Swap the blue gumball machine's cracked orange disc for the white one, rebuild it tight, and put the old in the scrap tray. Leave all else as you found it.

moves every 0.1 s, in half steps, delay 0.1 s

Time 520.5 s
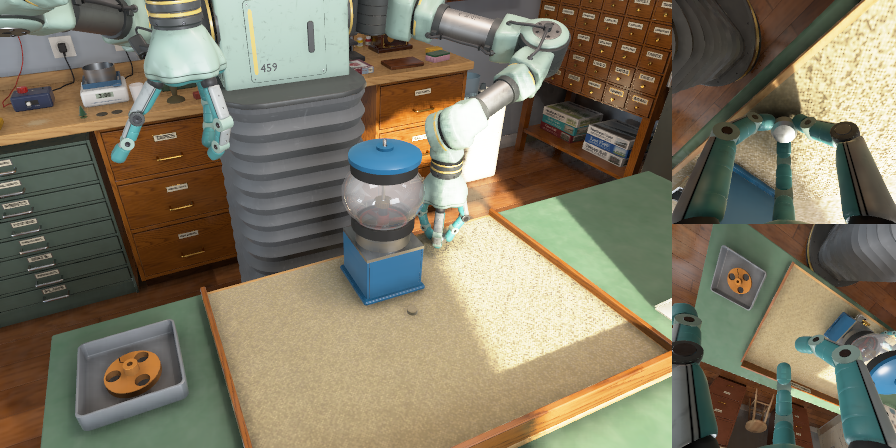C534 R454568400500600500593500537083t500399637i520512646m480511646e390524426 L551649459500600500598500520023t500519646i517490646m484490646e601565501

L499446501
L500454503m514509492
L500468503
hold
hold
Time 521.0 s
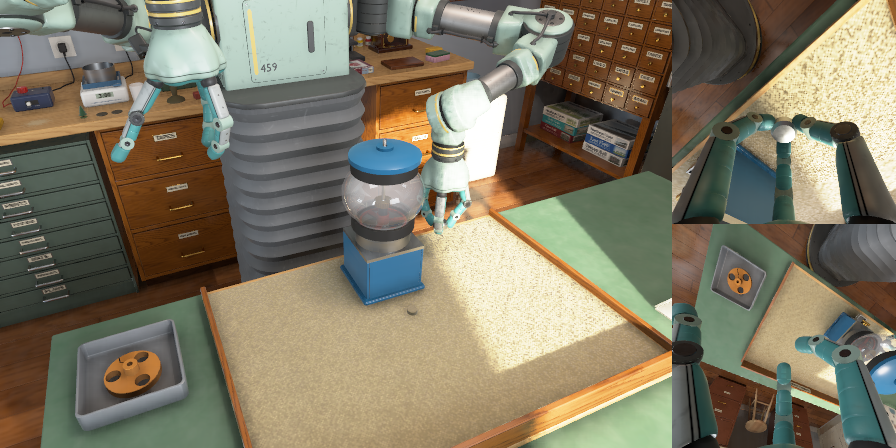C534 R454568400500600500593500537083t500399637i520512646m480511646e390523426 L551640459500600500598500520023t500519646i517490646m484490646e602560502

hold
hold
L500482500500498500500
L500462500500494500500
L500430497500490500500
L499404499500486500500
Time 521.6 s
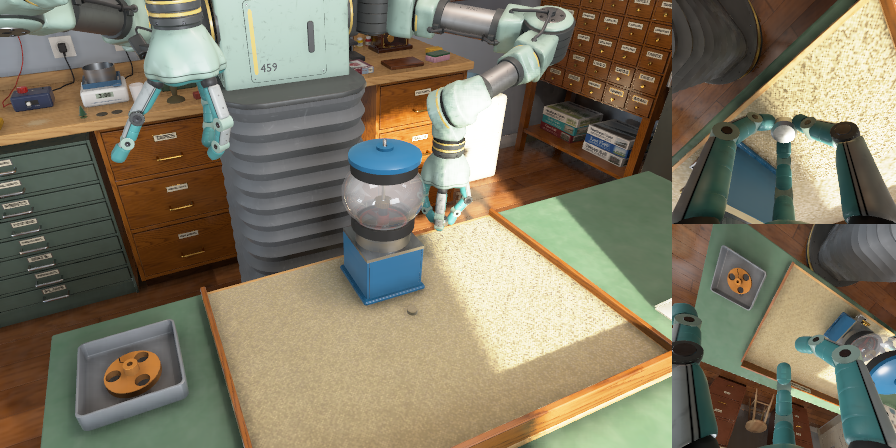C534 R454568400500600500593500537083t500399637i520512646m480511646e390524426 L551638459500600500598500521023t500519646i517490646m484490646e603559502

L500382500500482500500
L500368503500478500500e506424509
L499360504500476500500
L494356503500476500500
L490356501501476501500i485511491
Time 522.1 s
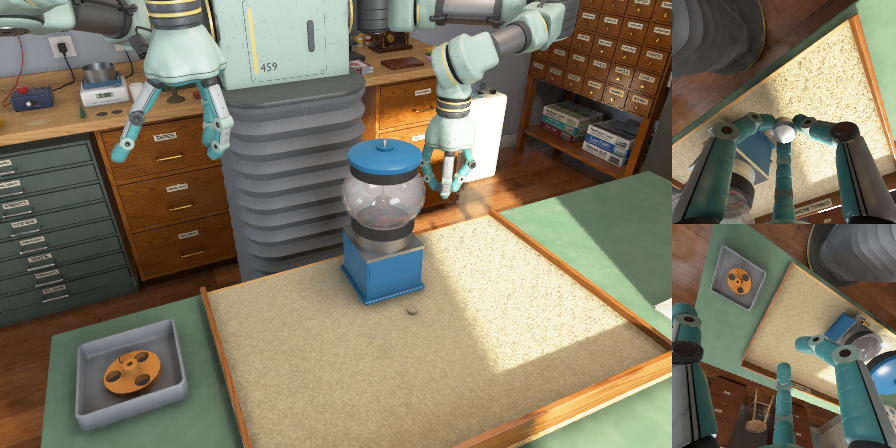C534 R454568400500600500593500537083t500399637i520512646m480511646e390523426 L551617459500600499594500533023t500519646i517490646m484490646e604547504

L487354498501476501500
L485352493501474501500
L480354488500470500500m513510493
L472362480500466500500
L459372472500464500500
